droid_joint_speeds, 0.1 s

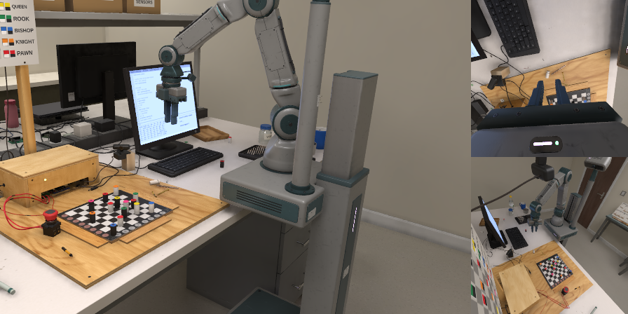R joints -35 12 -16 117 5 51 -67, 446 146 234, 0 1 -100, -99 12 0, 23. Torso joints 545. Base. Camera -580 1248 622, 53 -78 -33, -82 -57 6

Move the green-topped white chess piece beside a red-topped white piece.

[-0.33, 0.33, 0.19, 0.00, 0.04, -0.32, 0.60, 0.79, 0.000, 0.000, 0.000, 0.00]
